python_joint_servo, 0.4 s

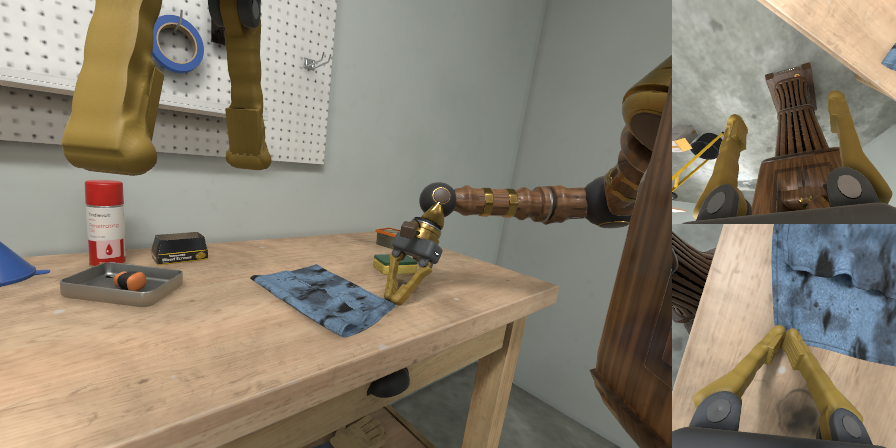R joints 132 123 39 115 -93 -68 -53, 297 -456 16, 30 36 -88, 77 -64 0, 0. L joints 146 -8 40 90 -20 -60 48, 430 -16 264, 0 0 -100, 0 -100 0, 100. Torso joints 467. Camera 330 146 265, 15 -97 -20, -98 -17 9
right.servo_j([2.310, 2.142, 0.676, 2.007, -1.626, -1.185, -0.923])
right.gripper.move(0.000)
left.servo_j([2.546, -0.134, 0.700, 1.569, -0.342, -1.041, 0.837])
left.gripper.move(0.100)
torso.move(0.467)

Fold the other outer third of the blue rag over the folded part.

right.servo_j([2.287, 2.147, 0.728, 2.065, -1.629, -1.216, -0.873])
right.gripper.move(0.030)
left.servo_j([2.547, -0.133, 0.700, 1.571, -0.342, -1.040, 0.837])
